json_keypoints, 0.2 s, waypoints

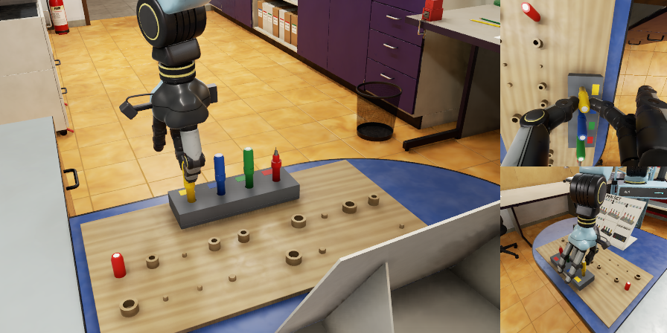R 759 -250 123, 4 -5 -100, 79 -61 7, 13, tips 0 -19 175, 30 103 173, 0 18 177, -30 95 177. Camera 254 378 566, 44 -75 -49, -87 -49 -3
{"arm": {"points": [753.8, -244.1, 242.3, 746.1, -240.1, 121.5, 771.9, -260.2, 123.6], "thumb": [0.0, -18.5, 175.3], "index": [30.3, 102.9, 173.5], "middle": [0.0, 17.5, 177.1], "ring": [-30.3, 94.6, 176.6]}}

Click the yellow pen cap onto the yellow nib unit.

{"arm": {"points": [753.8, -244.1, 245.1, 751.2, -244.0, 124.7, 767.0, -256.3, 126.0], "thumb": [0.0, -2.8, 168.6], "index": [30.3, 108.9, 169.9], "middle": [0.0, -8.2, 165.2], "ring": [-30.3, 95.3, 176.0]}}
